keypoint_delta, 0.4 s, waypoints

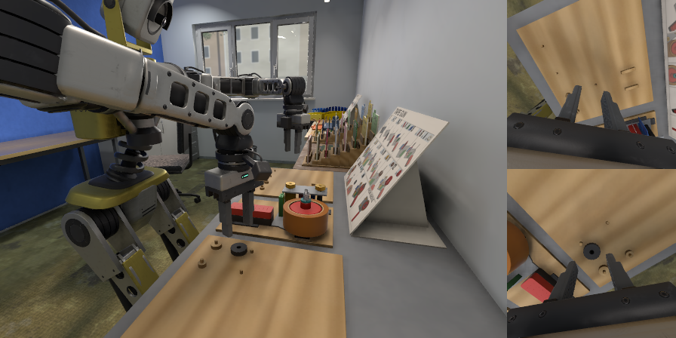R -37 256 455, 0 100 0, -67 0 -74, 47. L 131 202 875, 0 100 1, 64 0 -76, 33. Base. Camera 323, -1 30 95, 100 2 0

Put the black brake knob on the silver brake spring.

R499550500 L500500500 B500500500
